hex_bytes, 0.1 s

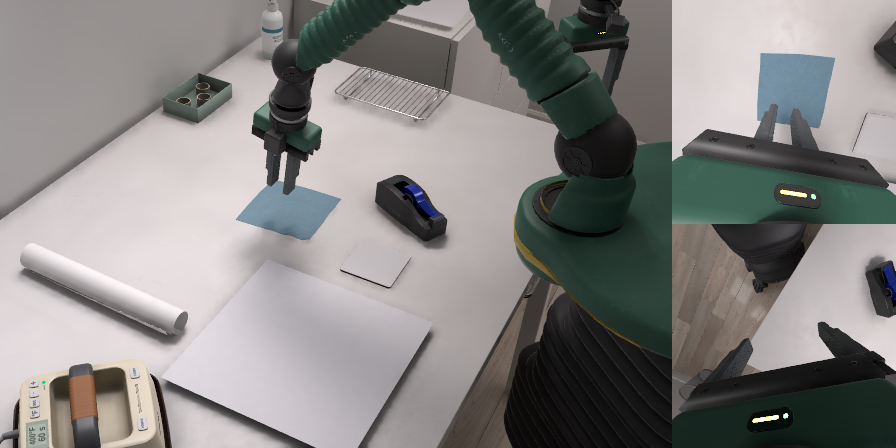R 472 770 1387, 0 100 0, -95 0 -33, 110. L -52 912 1277, -8 99 15, 85 14 -51, 24. Base. Camera 991, 3 62 79, 100 -5 0

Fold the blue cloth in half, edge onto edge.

80080080080080080000083C78A7EF78C7A976BC89800800800
